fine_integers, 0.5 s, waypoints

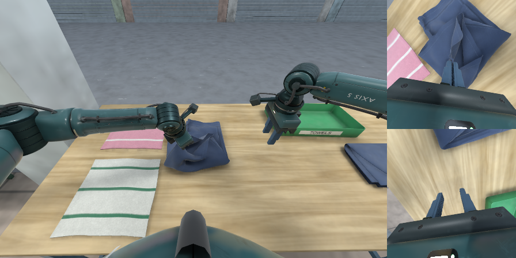R 484 -256 982, 10 1 -100, 100 -1 10, 40. L 527 35 917, 46 -15 -88, -77 -56 -30, 3. Base. Head 0 42. Camera 113 0 1347, 74 0 -67, 0 -100 0
48407,-25581,98193,21797,21675,1125,3971,52728,3486,91676,-25988,14223,-7484,258,0,0,0,-13,7339

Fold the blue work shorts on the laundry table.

48428,-25587,98176,21797,21677,1120,3971,55420,5636,92569,-29392,11644,-7311,21,-3,-18,2,-13,7347
